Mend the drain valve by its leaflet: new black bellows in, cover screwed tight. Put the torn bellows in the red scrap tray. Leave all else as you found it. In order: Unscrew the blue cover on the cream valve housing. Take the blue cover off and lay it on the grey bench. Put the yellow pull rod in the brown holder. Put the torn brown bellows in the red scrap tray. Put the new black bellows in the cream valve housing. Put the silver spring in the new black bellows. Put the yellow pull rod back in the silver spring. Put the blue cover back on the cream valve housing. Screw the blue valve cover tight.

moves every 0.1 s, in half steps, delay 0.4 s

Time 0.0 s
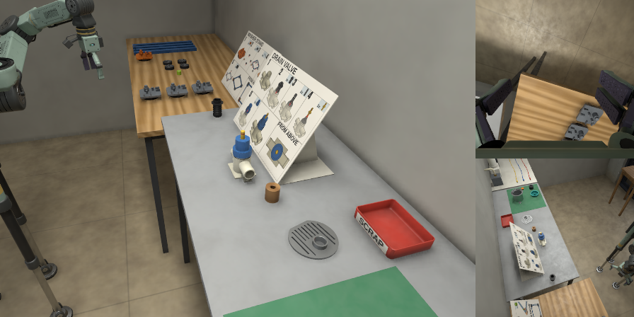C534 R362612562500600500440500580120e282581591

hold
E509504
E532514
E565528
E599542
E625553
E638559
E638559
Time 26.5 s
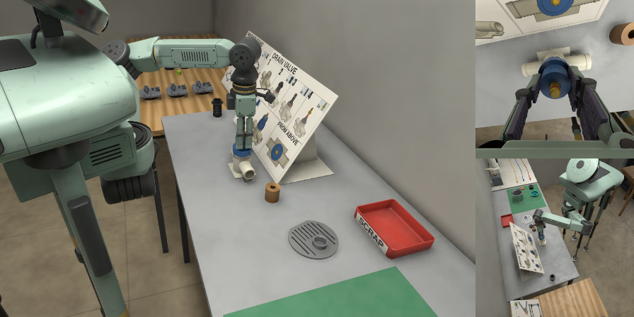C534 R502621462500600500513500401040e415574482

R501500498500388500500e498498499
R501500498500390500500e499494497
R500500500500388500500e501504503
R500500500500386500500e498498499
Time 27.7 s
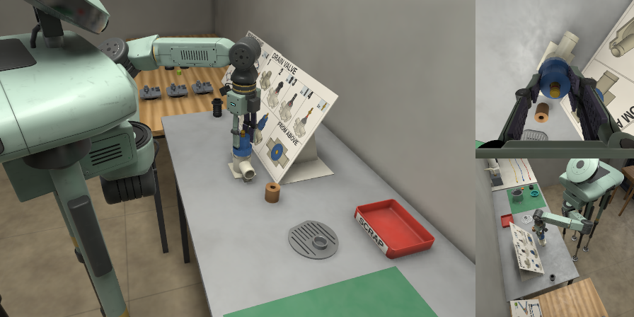C534 R502620461500600499569500572040e414572481

hold
hold
R500500500500504500500
R500500500500528500500
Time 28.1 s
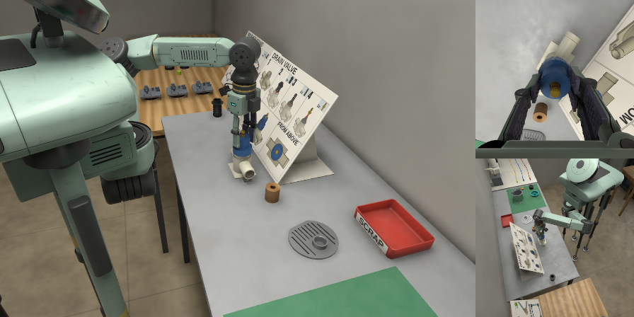C534 R502620461500600499567500575042e414571481

R500500500500556500500
R500500500500582500500e517548525
R500500500500604500500
R502502501500610500500e514538519
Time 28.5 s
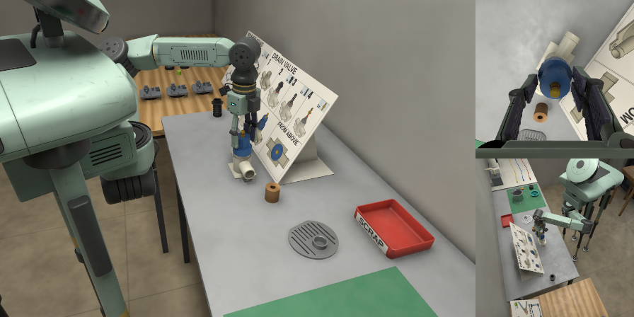C534 R502620461500600499569500572053e414572481

R500500500500612500500e507514507
R500500500502612501500e502500501
R500500500500614500500e500498500
R500502500500612500500e498498499
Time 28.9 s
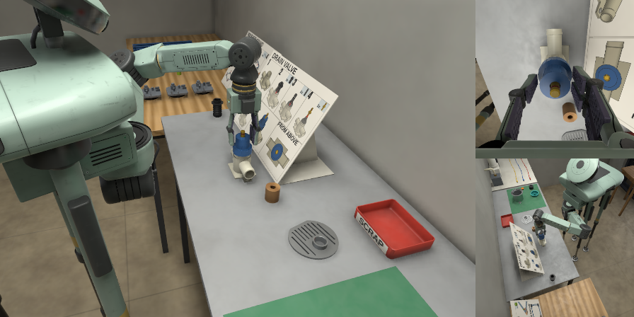C534 R502620461500600499596500527053e417581485

R500500500500614500500e498498499
R500500500501612498500e498500499
R500498500500614500500e502508504
R500500500500614500500e502502501
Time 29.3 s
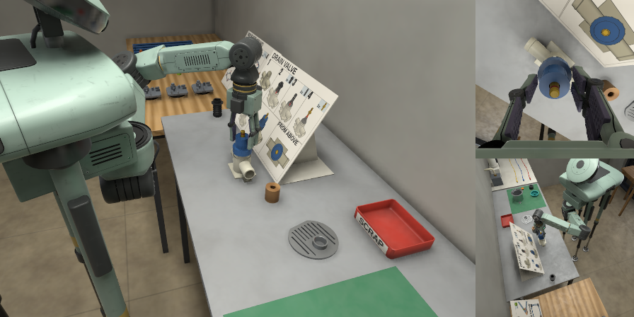C534 R502620461499600500580500439053e418582486

R500500500500616500500e497494498
R500500500500614500500e500500500
R500500500500612500500e500500500
R500502500500614500500e497496498
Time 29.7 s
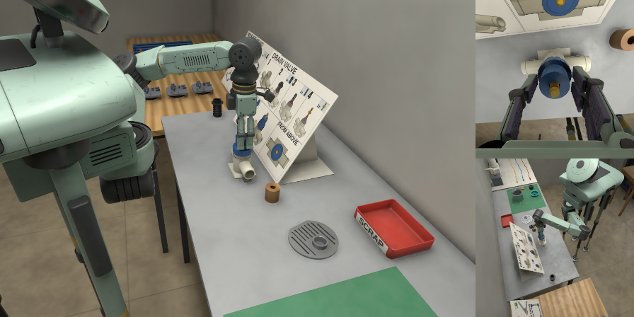C534 R502620461500600500510500400053e418583486

R500500500500612500500e500502500
R500500500500614500500e500500500
R500500500500616500500e503506502
R500500500500614500500e502502501
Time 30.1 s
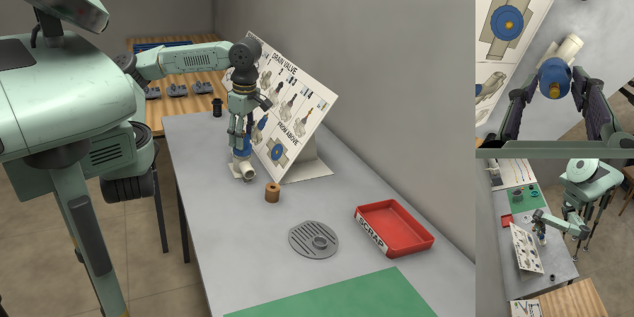C534 R502621461500600500433500425053e418583486

R500500500500612500500e498492496
R500500500500612500500e500500500
R500500500500614500500e502504501
R500500500500614500500e499494497
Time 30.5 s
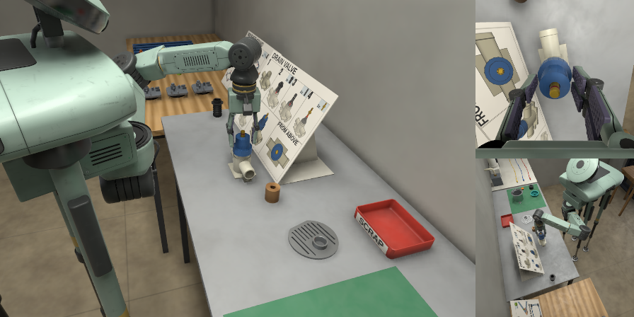C534 R502620461500600500401500489053e418583486

R500500500500610500500e503504502
R500500500500594500500e509520508
R500500500500576500500e503506502
R500500500500542500500e496488495
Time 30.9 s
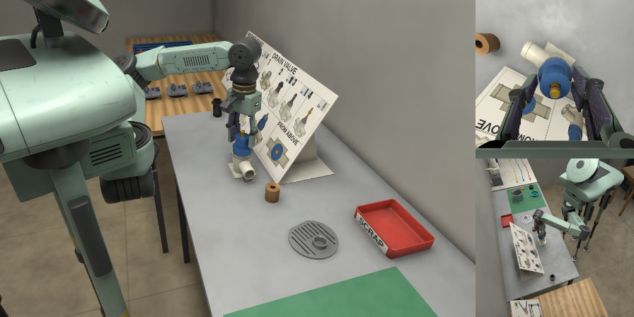C534 R502621461500600500432500573053e418583487

hold
R500500500500502500500
hold
hold
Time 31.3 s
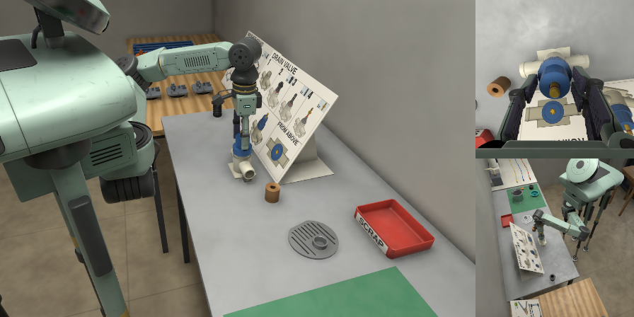C534 R502621461500600500487500599053e419584487

R500500500500500500476
hold
hold
hold
hold
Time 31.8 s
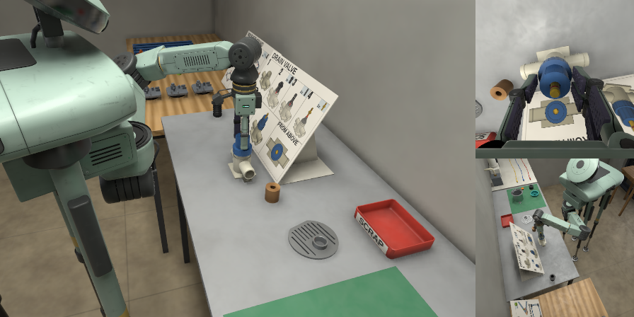C534 R502620461500600500490500599053e418583487

hold
R500500500500494500500
R500500500500474500500
R500500500500448500500
